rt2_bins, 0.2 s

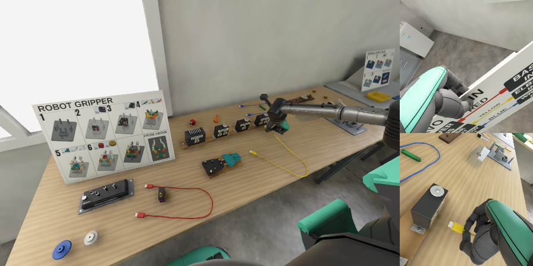R 471 -594 32, 18 5 -98, -5 -100 -6, 0, tips 16 37 106, 19 51 108, 7 45 67, -10 42 59, -21 41 53. L 104 623 380, -7 -14 -99, -45 -88 15, 0, tips 14 -38 124, 19 -51 125, 4 -52 124, -13 -50 122, -27 -54 109. Base. Camera 111 -32 534, 66 -29 -69, -38 -93 3

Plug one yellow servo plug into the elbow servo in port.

0 137 129 125 128 128 129 254 128 129 127 128 128 128 128 128 128 128 128 128 128 128 128 128 128 128 128 128 128 255 128 128 128 128 128 128 128 128 128 128 128 128 128 128 128 128 128 128
